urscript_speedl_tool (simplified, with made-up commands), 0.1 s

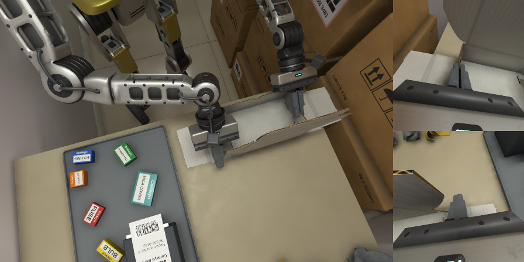R 65 591 82, 20 73 -66, -96 0 -29, 0. L 296 598 227, 25 50 -83, -95 0 -30, 2. Base. Camera 642, 1 96 27, 100 -1 0

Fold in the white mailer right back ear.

right: speedl(in_tool([-0.071, -0.040, -0.036, -0.01, -0.56, 0.04]), a=5)
right: rq_move(255)
left: speedl(in_tool([0.000, 0.000, 0.000, 0.00, 0.00, 0.00]), a=5)
left: rq_move(255)
set_base([0.000, 0.000, 0.00])
